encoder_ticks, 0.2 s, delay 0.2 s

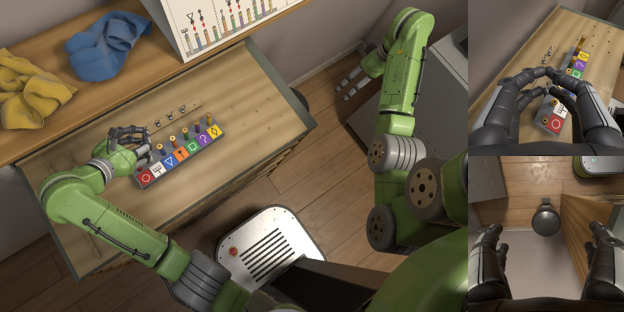R joints 42 -21 96 35 123 144 -8, 389 -470 75, 0 0 -100, 0 100 0, 126, tips 18 -74 147, 18 74 147, -18 74 147, -18 -74 147. L joints 23 -17 86 46 96 -128 68, 553 195 168, 37 -66 -65, -88 -48 -1, 0, tips 18 4 146, 18 -7 146, -18 -11 146, -18 13 146. Torso joints 652. Base. Camera 252 188 894, 18 -21 -96, -56 -82 8
2521,1814,3142,2448,3450,3684,1953,126,18,-74,147,18,74,147,-18,74,147,-18,-74,147,2314,1857,3031,2574,3143,593,2826,0,18,4,146,18,-7,146,-18,-11,146,-18,13,146,652,0,0,2048

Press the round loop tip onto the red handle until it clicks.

2521,1813,3143,2445,3454,3678,1957,126,18,-74,147,18,74,147,-18,74,147,-18,-74,147,2349,1859,3030,2588,3166,506,2875,0,18,-3,142,18,5,140,-18,2,141,-18,0,141,652,0,0,2048
